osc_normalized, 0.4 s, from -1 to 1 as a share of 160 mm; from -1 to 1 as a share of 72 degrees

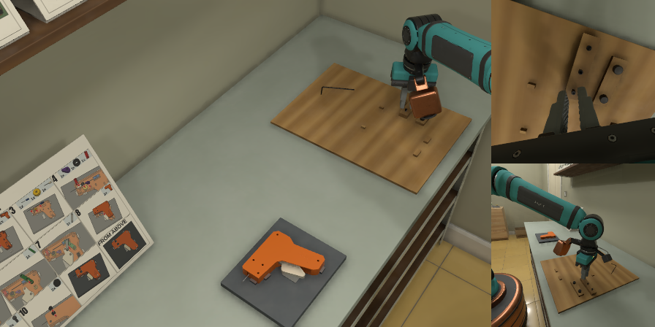R 718 -240 47, 0 0 -100, -64 -77 0, 15. Camera -66 717 1060, 60 -34 -73, -53 -85 -4

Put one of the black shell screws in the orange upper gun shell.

[-0.005, 0.005, -0.048, 0.000, 0.000, 0.000, 0.73]
